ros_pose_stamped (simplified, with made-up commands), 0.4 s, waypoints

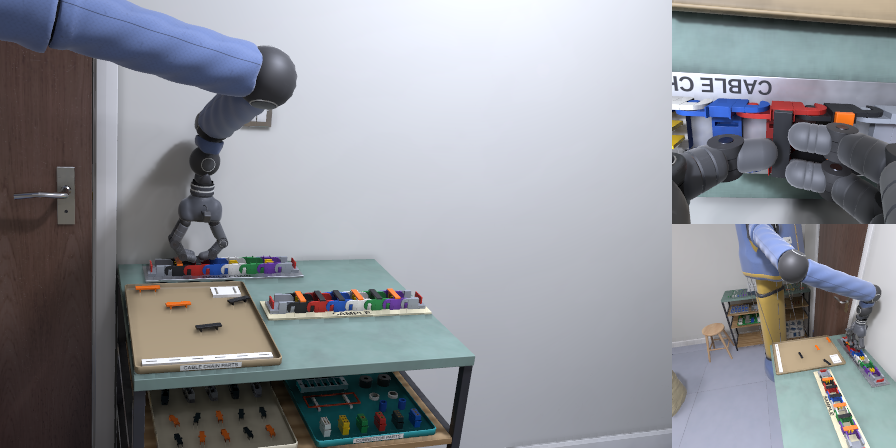R 768 -163 41, -2 4 -100, -76 65 4, 6, tips 0 -17 159, 15 12 160, -15 12 160. Base. Camera -617 -1372 717, 83 48 -29, 52 -85 10
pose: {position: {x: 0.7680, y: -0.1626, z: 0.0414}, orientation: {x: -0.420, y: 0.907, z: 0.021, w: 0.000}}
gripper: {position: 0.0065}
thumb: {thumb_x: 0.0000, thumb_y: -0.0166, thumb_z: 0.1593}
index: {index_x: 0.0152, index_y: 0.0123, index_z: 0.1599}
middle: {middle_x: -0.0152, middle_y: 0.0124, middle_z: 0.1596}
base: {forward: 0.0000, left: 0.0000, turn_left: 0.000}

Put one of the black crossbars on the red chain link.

pose: {position: {x: 0.7679, y: -0.1616, z: 0.0336}, orientation: {x: -0.420, y: 0.907, z: 0.021, w: 0.000}}
gripper: {position: 0.0000}
thumb: {thumb_x: 0.0000, thumb_y: -0.0105, thumb_z: 0.1560}
index: {index_x: 0.0152, index_y: 0.0085, index_z: 0.1585}
middle: {middle_x: -0.0152, middle_y: 0.0087, middle_z: 0.1580}
base: {forward: -0.0001, left: 0.0000, turn_left: 0.000}
